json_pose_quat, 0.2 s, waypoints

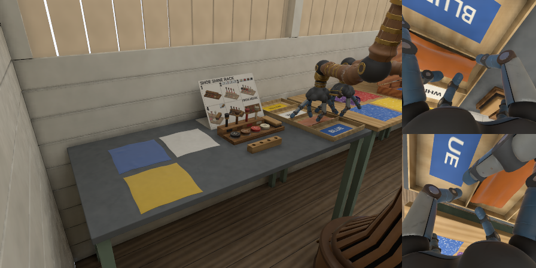R 516 -195 74, 0 1 -100, 94 -35 0, 48, tips 0 -34 179, 146 0 158, 0 34 179, -146 0 158. L 534 -1 76, 0 0 -100, -95 31 0, 48, tips 0 34 179, 143 0 160, 0 -34 179, -146 0 157. Base. Camera -357 1295 640, 78 -46 -42, -51 -86 -1
{"right": {"position": [0.516, -0.195, 0.074], "rotation": [0.002, -0.820, -0.572, -0.003], "gripper": 0.048, "thumb": [0.000, -0.034, 0.179], "index": [0.146, 0.000, 0.158], "middle": [0.000, 0.034, 0.179], "ring": [-0.146, 0.000, 0.158]}, "left": {"position": [0.534, -0.001, 0.076], "rotation": [0.000, -0.587, 0.810, 0.000], "gripper": 0.048, "thumb": [0.000, 0.034, 0.179], "index": [0.143, 0.000, 0.160], "middle": [0.000, -0.034, 0.179], "ring": [-0.146, 0.000, 0.157]}, "base": [0.000, 0.000, 0.000]}

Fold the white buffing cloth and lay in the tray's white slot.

{"right": {"position": [0.516, -0.195, 0.098], "rotation": [0.002, -0.820, -0.572, -0.001], "gripper": 0.049, "thumb": [0.000, -0.035, 0.179], "index": [0.147, 0.000, 0.157]}, "left": {"position": [0.534, -0.002, 0.100], "rotation": [-0.001, -0.587, 0.810, 0.002], "gripper": 0.049, "index": [0.146, 0.000, 0.157], "ring": [-0.146, 0.000, 0.158]}}
